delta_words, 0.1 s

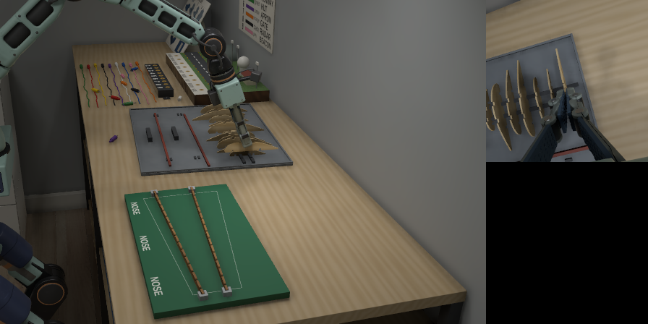R 27 617 1492, 33 94 9, 23 1 -97, 2. Base. Camera 1537, 1 42 91, 100 -3 0

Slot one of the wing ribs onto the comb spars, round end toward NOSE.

R left 13 up 27 near 31 tipaway 0 close 2 B500500500
